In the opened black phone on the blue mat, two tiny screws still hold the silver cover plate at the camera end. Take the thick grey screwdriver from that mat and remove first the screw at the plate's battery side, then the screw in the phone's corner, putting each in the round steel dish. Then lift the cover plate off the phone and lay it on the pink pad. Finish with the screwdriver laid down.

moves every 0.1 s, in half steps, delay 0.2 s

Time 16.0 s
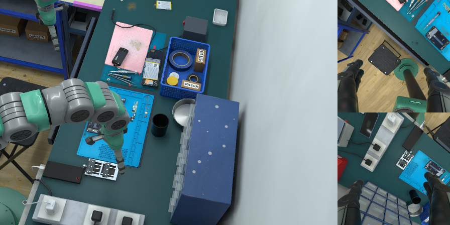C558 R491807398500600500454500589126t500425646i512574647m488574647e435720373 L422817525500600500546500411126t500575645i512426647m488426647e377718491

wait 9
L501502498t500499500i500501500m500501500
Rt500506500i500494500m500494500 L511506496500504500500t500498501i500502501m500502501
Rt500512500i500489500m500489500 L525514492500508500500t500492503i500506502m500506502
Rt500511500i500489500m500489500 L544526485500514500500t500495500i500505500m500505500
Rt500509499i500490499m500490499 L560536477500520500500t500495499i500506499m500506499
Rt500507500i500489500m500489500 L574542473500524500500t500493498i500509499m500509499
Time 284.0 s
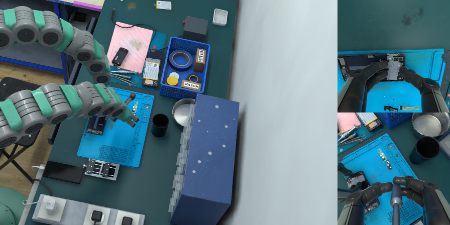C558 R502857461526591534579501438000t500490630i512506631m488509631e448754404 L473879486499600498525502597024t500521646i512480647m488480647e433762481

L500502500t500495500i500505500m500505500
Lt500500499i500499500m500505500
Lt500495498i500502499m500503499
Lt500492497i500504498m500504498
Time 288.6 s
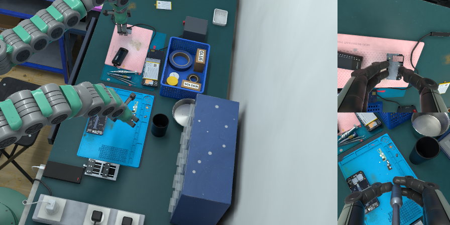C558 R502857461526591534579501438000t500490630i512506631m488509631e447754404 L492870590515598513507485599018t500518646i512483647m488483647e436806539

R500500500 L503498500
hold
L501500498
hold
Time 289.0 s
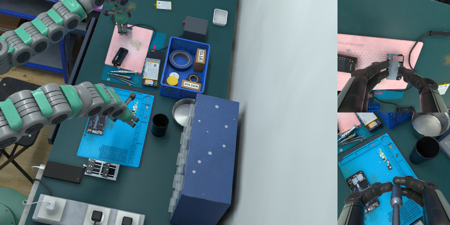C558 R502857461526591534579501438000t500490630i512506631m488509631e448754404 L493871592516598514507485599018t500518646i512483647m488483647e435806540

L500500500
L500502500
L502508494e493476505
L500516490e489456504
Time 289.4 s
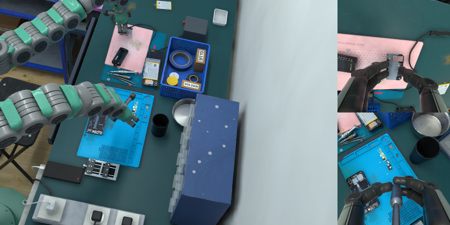C558 R502857461526591534579501438000t500490630i512506631m488509631e448754404 L493871592516598514507485599018t500518646i512483647m488483647e435805539

L496520489
R500500500 L496520486
L496518492
R500498500 L500516497
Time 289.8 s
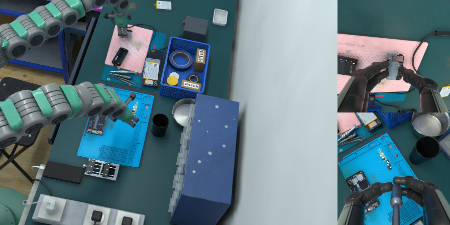C558 R502857461526591534579501438000t500490630i512506631m488509631e448754404 L493875589515598514507485599018t500518646i512483647m488483647e434798539

L498514499
R500500500 L500510500
L500504500
hold
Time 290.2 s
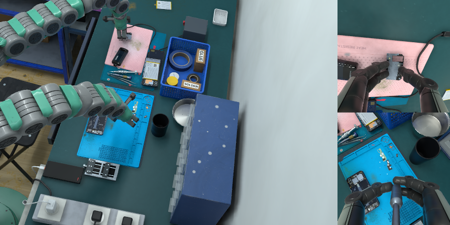C558 R502857461526591534579501438000t500490630i512506631m488509631e448754404 L492878589516598514507485599018t500518646i512483647m488483647e434798539

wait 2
L500502500t500494498
Lt500496499i500502499m500503499
L500502500t500502500i500498500m500498500
hold
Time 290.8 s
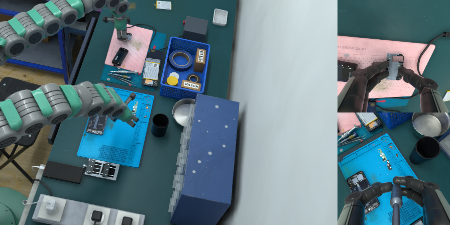C558 R502857461526591534579501438000t500490630i512506631m488509631e448754404 L492879588516598514507485599018t500518646i512483647m488483647e434799539

L500502500t500508500i500492500m500492500
Lt500508500i500491500m500491500
Lt500505500i500491501m500492500
Li500493501m500495500
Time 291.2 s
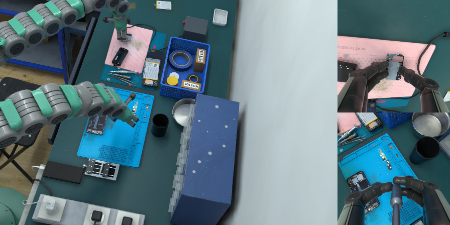C558 R502857461526591534579501438000t500490630i512506631m488509631e448754404 L492879589516598514507485599023t500521646i512481646m488480647e434799539

Li500496501
hold
Lm500502500
L500500500m500503500
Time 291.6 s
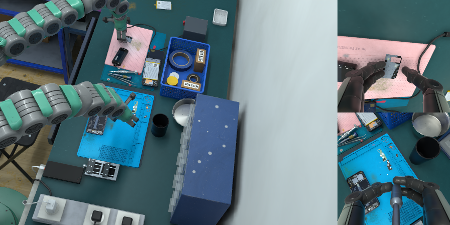C558 R502857461526591534579501438000t500490630i512506631m488509631e448754404 L492879589516598514507485599035t500526646i512475646m488472647e434799539

L498488499i500498501
L495472496
L489446491i500501500
L483428483i500502500
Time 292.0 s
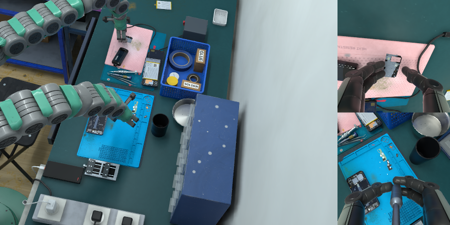C558 R502857461526591534579501438000t500490630i512506631m488509631e448754404 L492876588516598514507485599035t500526646i512473647m488475647e433796538

L470430473e469410484
L461438465e458410481
L451446459e456414474
L449444455
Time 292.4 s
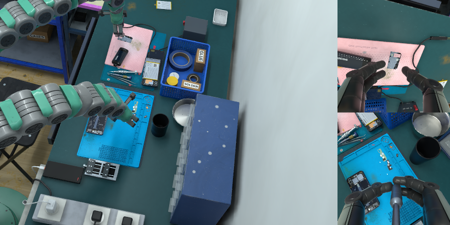C558 R502857461526591534579501438000t500490630i512506631m488509631e448754404 L486862583516598515507484598034t500526646i512475647m488475647e427777534

L452450460
R500500500 L467464470
L483478483
hold
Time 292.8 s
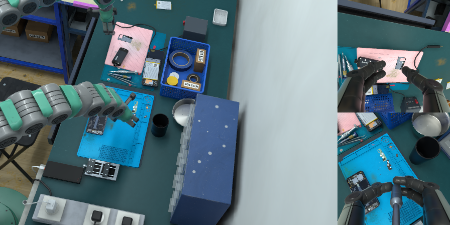C558 R502857461526591534579501438000t500490630i512506631m488509631e448754404 L477853575516598515507484598034t500526646i512475647m488475647e421764528

R500500500 L498498499
L500500500
hold
R498502506
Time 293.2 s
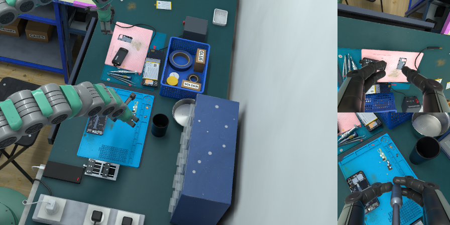C558 R502857461526591534579501438000t500490630i512506631m488509631e448754404 L475851574516598514507485599034t500526646i512475647m488475647e419760526

R496508517
R491516536
R484526557
R478534570
R477538575
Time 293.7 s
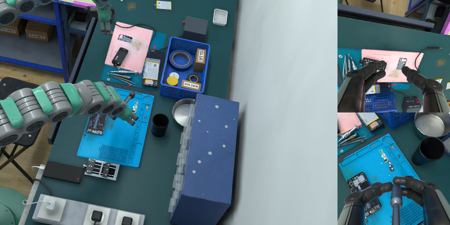C558 R500860466526591534579501438000t500490630i512506631m488509631e447757411 L475851574516598514507485599034t500526646i512475647m488475647e419760526

R477540575
R478542573
R483538564
R487532544
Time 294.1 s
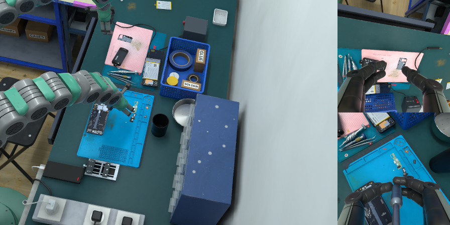C558 R496868482525591533579501438000t500490630i512506631m488509631e444765426 L475851574516598514507485599034t500526646i512475647m488475647e419760526

R491522524
R497508510
hold
hold
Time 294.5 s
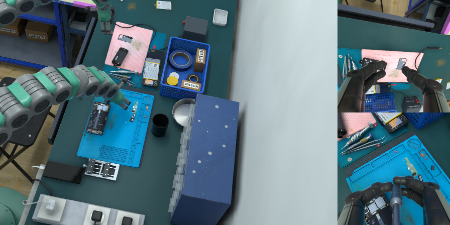C558 R493873490525591533579501438000t500490630i512506631m488509631e443770431 L475851574516598514507485599034t500526646i512475647m488475647e419760526

R506504505
R514510511
R514514514
R513512513
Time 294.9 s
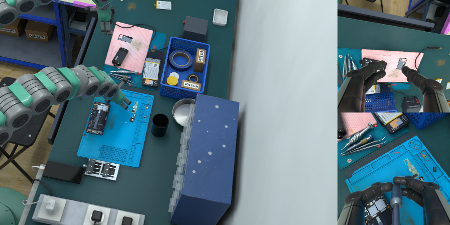C558 R495875492526591534579501438000t500490630i512506631m488509631e444772432 L475851574516598514507485599034t500526646i512475647m488475647e419760526

R508512509
R503512503
R500508500
R500504500
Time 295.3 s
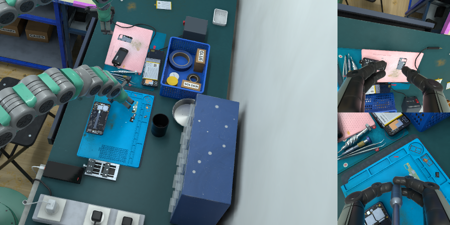C558 R497877494526591534579501438000t500490630i512506631m488509631e445774434 L475851574516598514507485599034t500526646i512475647m488475647e419760526

hold
R497502500
hold
hold
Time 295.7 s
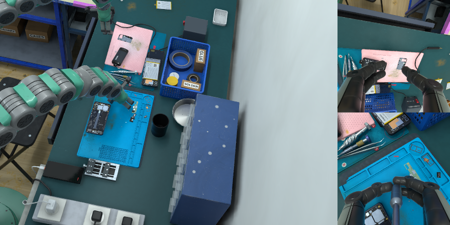C558 R497878494526591534579501438000t500490630i512506631m488509631e445775434 L475851574516598514507485599034t500526646i512475647m488475647e419760526

R500498500
R500496500
R500492497
R499490492
R497488485
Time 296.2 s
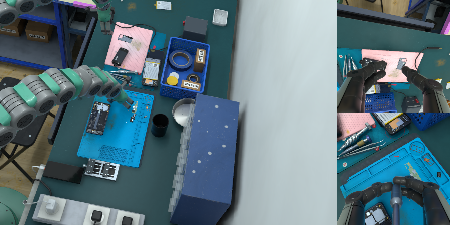C558 R496877494526591534579501438000t500490630i512506631m488509631e445774434 L475851574516598514507485599034t500526646i512475647m488475647e419760526

R495490481
R495492481
R498494483
R499496489
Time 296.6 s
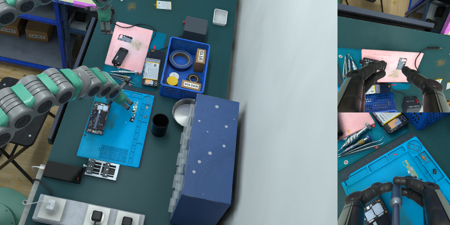C558 R496875491526591534579501438000t500490630i512506631m488509631e444772432 L475851574516598514507485599034t500526646i512475647m488475647e419760526

hold
R500500500
hold
hold
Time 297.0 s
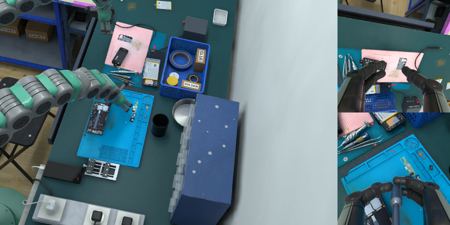C558 R495875489526591534579501438000t500490630i512506631m488509631e444771430 L475851574516598514507485599034t500526646i512475647m488475647e419760526

R501496493503500497500
R503490484508500494500
R503484471515500489500
R505480460518500484500
R504484449522500482500
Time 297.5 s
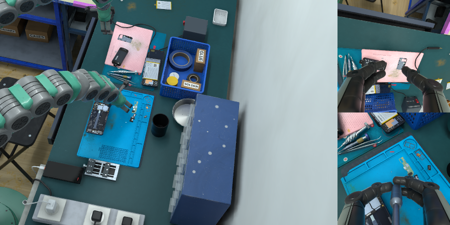C558 R496873486529588537579500438000t500490630i512506631m488509631e444768425 L475851574516598514507485599034t500526646i512475647m488475647e419760526

R506484445525498479500
R508498444525498479500
R506506443527500480500
R503512443527500480500e537552393
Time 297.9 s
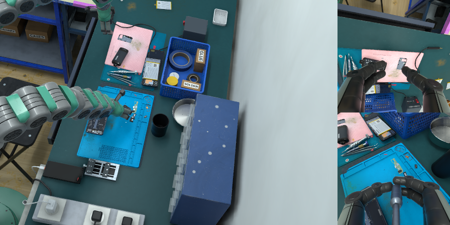C558 R497870477539577550579500439000t500490630i512506631m488509631e445766412 L475851574516598514507485599034t500526646i512475647m488475647e419760526

R505514444528500479500e538566394
R508516444528498479500e540578393
R505518447527498480500
R506522455523500485500
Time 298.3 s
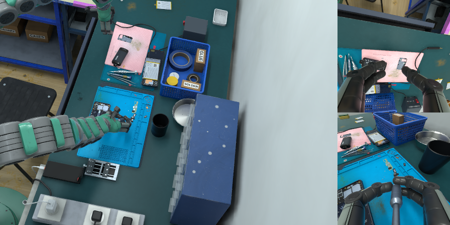C558 R498871466550559563579499438000t500490630i512506631m488509631e452776389 L475851574516598514507485599034t500526646i512475647m488475647e419760526

R503530468516500490500
R503534484508498494500
R502530494
R500522497
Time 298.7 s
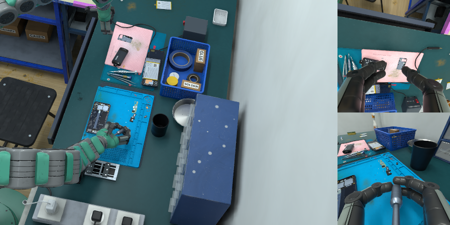C558 R499876456556542571579500438000t500490630i512506631m488509631e459794373 L475851574516598514507485599034t500526646i512475647m488475647e419760526

R500516500
R500510500
hold
hold
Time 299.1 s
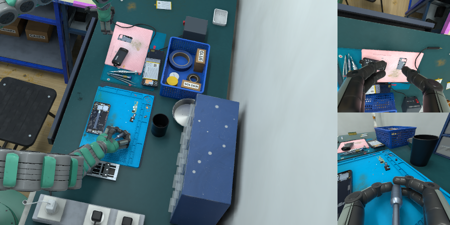C558 R499880456556541572579500439000t500490630i512506631m488509631e460797373 L475851574516598514507485599034t500526646i512475647m488475647e419760526

hold
Rt500503498m500497498
Rt500501499i500500499m500498499
Rt500499499i500503499m500500499
Rt500498500i500504500
Ri500503499m500500499
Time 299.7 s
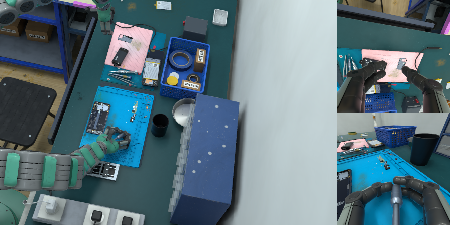C558 R499880456556541572579500439002t500490630i512507631m488510631e460797373 L475851574516598514507485599034t500526646i512475647m488475647e419760526

hold
Rt500498500i500503499m500501499
hold
Rt500497500i500504499m500503498
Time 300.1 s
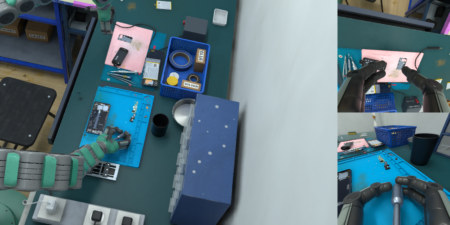C558 R499880456556541572579500439005t500489629i512511631m488511631e460797373 L475851574516598514507485599034t500526646i512475647m488475647e419760526

Ri500503499
Rt500498500i500503499
Ri500501499
Rt500497500i500503499m500502499
